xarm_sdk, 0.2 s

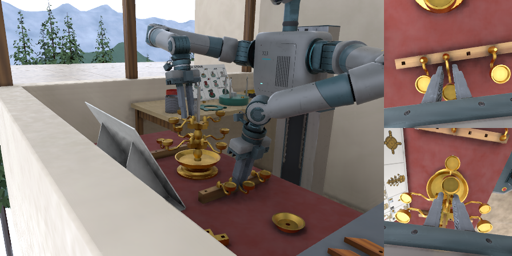R 536 -63 208, 1 24 -97, -100 0 -1, 22. L 546 231 42, 0 -26 -97, -100 1 0, 21. Base. Camera 1184 852 463, -57 -78 -26, -81 59 1
right.set_servo_cartesian([536.0, -63.0, 207.9, -179.5, 13.8, -90.2])
right.set_gripper_position(146)
left.set_servo_cartesian([546.1, 231.1, 41.9, -179.9, -15.0, -90.4])
left.set_gripper_position(142)
base.move(0.0, 0.0, 0.0)

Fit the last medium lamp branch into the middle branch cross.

right.set_servo_cartesian([538.7, -83.9, 244.0, -179.2, 15.2, -90.1])
left.set_servo_cartesian([545.7, 231.1, 41.4, -180.0, -15.0, -90.3])
left.set_gripper_position(43)
